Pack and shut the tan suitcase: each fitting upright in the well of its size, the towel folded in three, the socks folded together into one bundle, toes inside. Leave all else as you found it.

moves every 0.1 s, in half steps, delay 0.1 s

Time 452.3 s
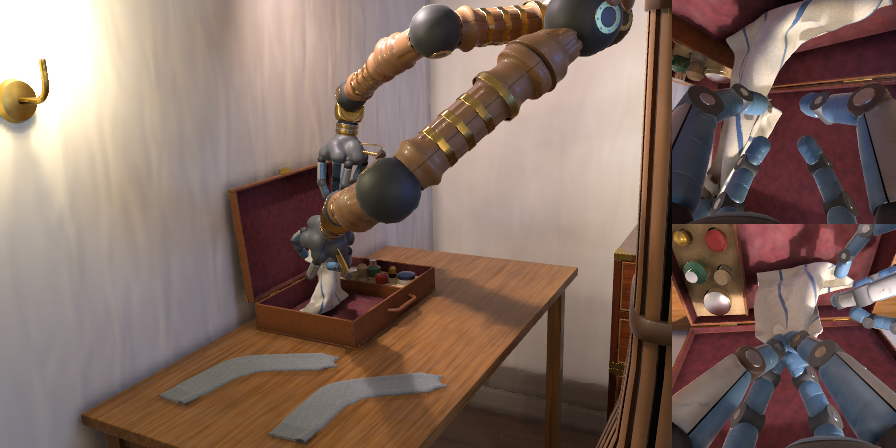C514 R497606721483598498404483476000t500494682i511500683m499513680r490503681e555499635 L483636692475562574459562434052t500535679i535500679m500464678r465500679e522562542

L512498512502500517500
L508498507503500511500
L505498503501500505500
L503498502
hold
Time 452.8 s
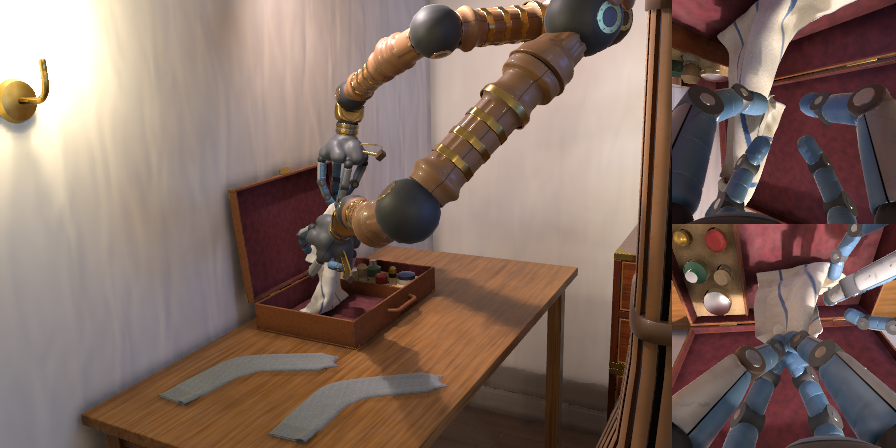C514 R497606720483598498404483476000t500494682i511500683m499513680r490503681e555499635 L484636694468558575451558435052t500535679i535500679m500464678r465500679e529571542

hold
hold
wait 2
L504500500
hold
L503498502
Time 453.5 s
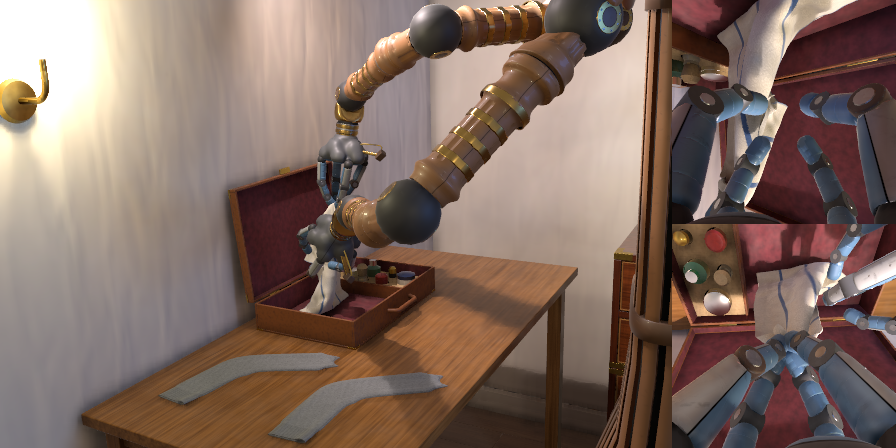C514 R497606720483598498404483476000t500494682i511500683m499513680r490503681e555499635 L485636695468558575451558435052t500535679i535500679m500464678r465500679e530572542

hold
hold
L503502502505498503500
L505504503510496506500
L504504505516494509500
L505506507520492509500
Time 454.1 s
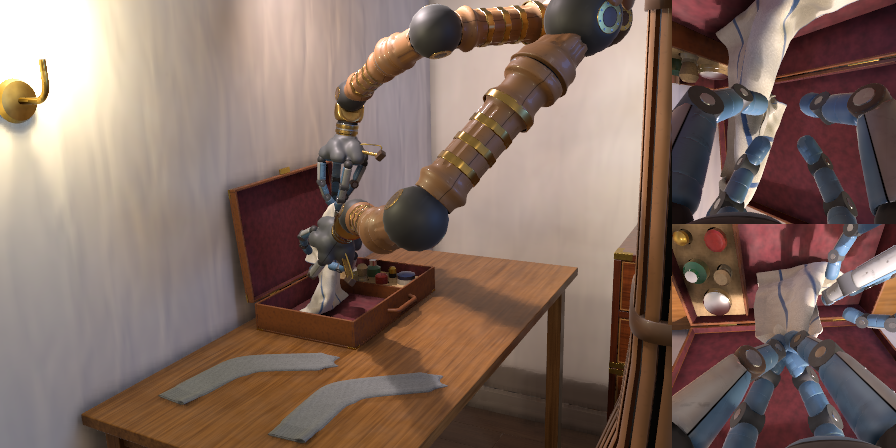C514 R497606721483598498404483476000t500494682i511500683m499513680r490503681e555499635 L485636695466554577451560436052t500535679i535500679m500464678r465500679e534576542

L508508509522490510500
L507506511521492512500
L509502512516494509500
L509502512509496505500
L510502515
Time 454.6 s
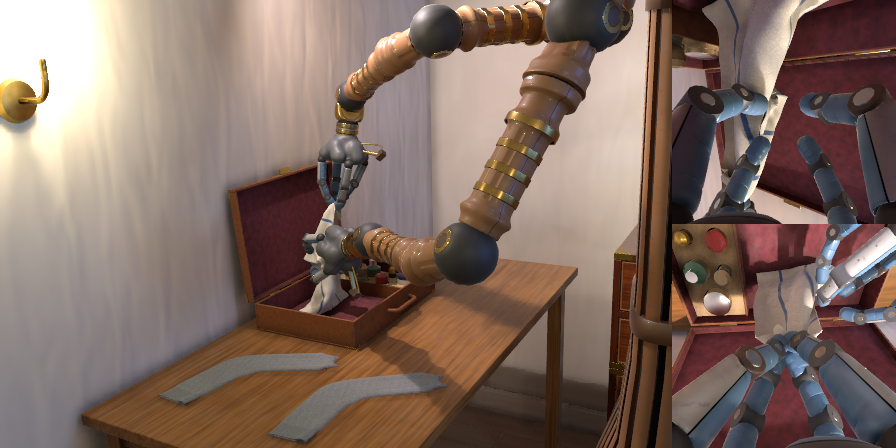C514 R497605720483598498404483476000t500494682i511500683m499513680r490503681e555499635 L486637698457537582449566444052t500535679i535500679m500464678r465500679e555593545

L510500515502498501500
L512498516
L513498514
L509498512
L507498508
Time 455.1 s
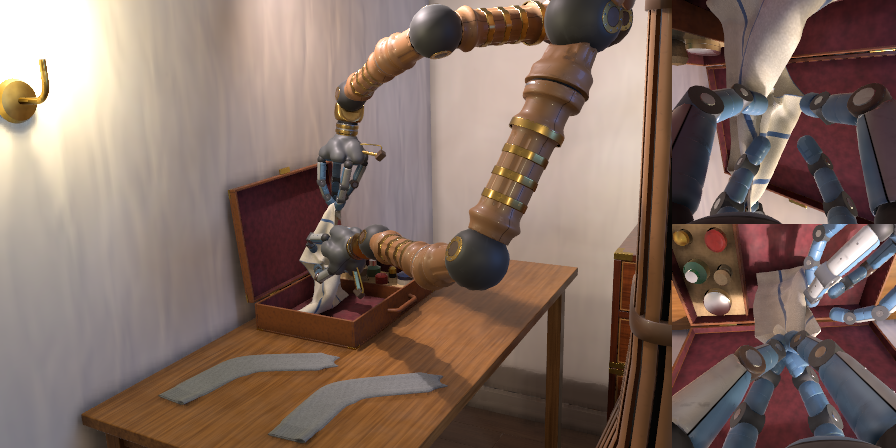C514 R497606721483598498404483476000t500494682i511500683m499513680r490503681e555499635 L488638702456535583449566445052t500535679i535500679m500464678r465500679e559596549

hold
hold
hold
hold
hold
